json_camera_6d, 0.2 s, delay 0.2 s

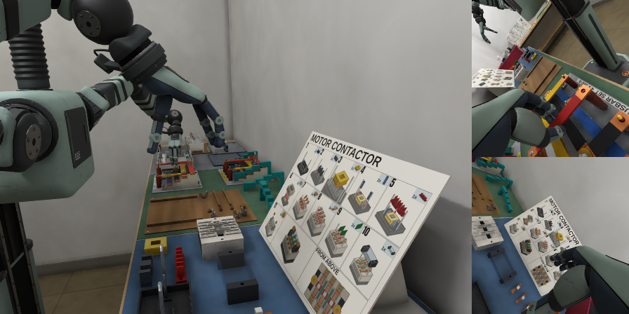R -78 -21 489, 3 97 23, 89 -13 44, 81, tips 13 -10 103, 18 89 104, 3 90 105, -11 90 102. L -257 20 1324, 4 98 20, -17 -19 97, 11, tips 13 -28 104, 20 -52 105, 5 -51 105, -9 -36 47. Base. Camera 394, -4 -97 -23
{"right": {"position": [-0.078, -0.021, 0.489], "rotation": [-0.458, -0.192, 0.868, 0.889, -0.134, 0.439], "gripper": 0.081, "thumb": [0.013, -0.010, 0.103], "index": [0.018, 0.089, 0.104], "middle": [0.003, 0.090, 0.105], "ring": [-0.011, 0.090, 0.102]}, "left": {"position": [-0.257, 0.020, 1.324], "rotation": [-0.985, 0.075, -0.157, -0.168, -0.190, 0.967], "gripper": 0.011, "thumb": [0.013, -0.028, 0.104], "index": [0.020, -0.052, 0.105], "middle": [0.005, -0.051, 0.105], "ring": [-0.009, -0.036, 0.047]}, "base": [0.000, 0.000, 0.000]}

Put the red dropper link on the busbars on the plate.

{"right": {"position": [-0.078, -0.021, 0.489], "rotation": [-0.458, -0.193, 0.868, 0.889, -0.135, 0.438], "gripper": 0.081, "thumb": [0.013, -0.010, 0.103], "index": [0.018, 0.089, 0.104], "middle": [0.003, 0.090, 0.105], "ring": [-0.011, 0.090, 0.102]}, "left": {"position": [-0.256, 0.026, 1.324], "rotation": [-0.985, 0.075, -0.157, -0.169, -0.190, 0.967], "gripper": 0.000, "thumb": [0.013, -0.041, 0.100], "index": [0.019, -0.045, 0.104], "middle": [0.005, -0.045, 0.102], "ring": [-0.009, -0.036, 0.047]}, "base": [0.000, 0.000, 0.000]}
